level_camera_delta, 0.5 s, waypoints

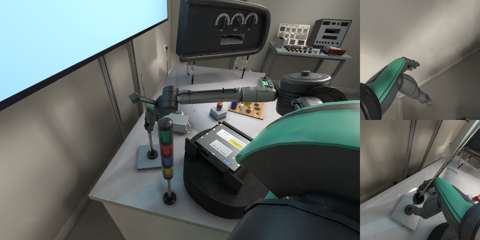R -116 441 494, -29 95 -7, -21 1 98, 41, tips 15 19 124, 24 75 126, 6 75 125, -10 40 66, -21 39 59. L -498 464 49, 1 100 -1, 97 -1 -23, 96, tips 15 12 123, 21 -106 124, 4 -106 125, -13 -107 122, -28 -104 102. Base. Head -42 38. Camera 1412, 2 64 77, 100 -2 0

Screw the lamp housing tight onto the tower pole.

R501499503500416501499t500501500i500499500m500499500r500500500l500500500 L499501500 B500500500
